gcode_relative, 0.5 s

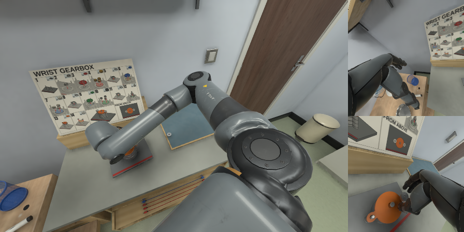R 489 -101 97, 0 0 -100, 42 -91 0, 39, tips 17 18 123, 26 74 125, 6 74 125, -13 40 67. L 480 218 432, 0 0 -100, -92 -40 0, 96, tips 17 13 122, 29 -106 123, 6 -107 125, -18 -107 121. Base. Head -38 45. Camera 114 -51 598, 55 -44 -71, -62 -78 0

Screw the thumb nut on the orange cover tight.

T1 G91 G1 X-1.1 Y0.6 Z9.6 A-0.1 B0.1 C37.4 S41.6
